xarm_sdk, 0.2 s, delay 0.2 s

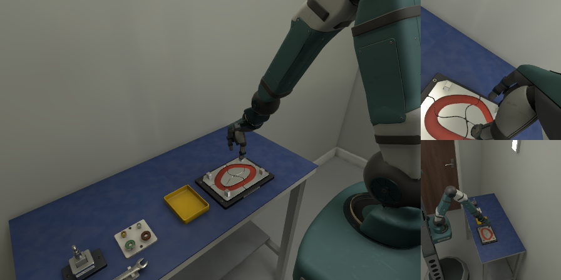R 503 -62 139, -6 10 -99, 95 -30 -9, 33, tips 15 14 124, 15 79 125, 6 43 74. Camera 34 472 643, 63 -56 -54, -68 -73 -4
arm.set_servo_cartesian([503.4, -62.0, 139.1, -175.1, -4.6, 72.1])
arm.set_gripper_position(288)
arm.move_thumb(14.8, 13.9, 124.3)
arm.move_index(15.1, 79.4, 125.3)
arm.move_middle(6.4, 43.4, 74.2)

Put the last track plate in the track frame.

arm.set_servo_cartesian([449.7, -117.8, 172.9, -174.6, -4.2, 63.4])
arm.set_gripper_position(293)
arm.move_thumb(15.2, 13.4, 124.7)
arm.move_index(15.5, 79.9, 125.4)
arm.move_middle(6.6, 43.5, 73.8)
